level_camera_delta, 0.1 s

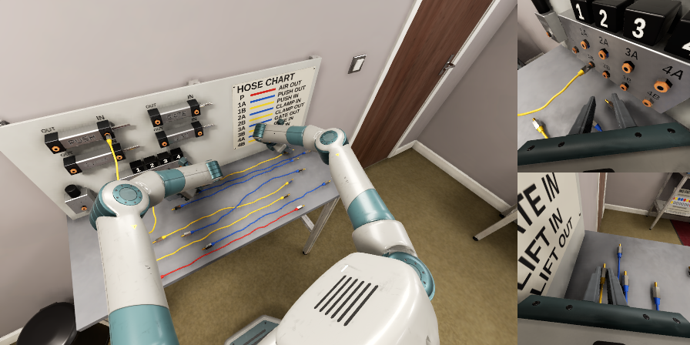R 214 843 894, 61 71 36, 51 0 -86, 14. L -306 818 576, -70 71 13, 18 0 98, 39. Base. Camera 868, 5 75 65, 100 -6 0

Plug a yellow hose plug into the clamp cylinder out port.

R489503493500500500486 L500500500 B500500500
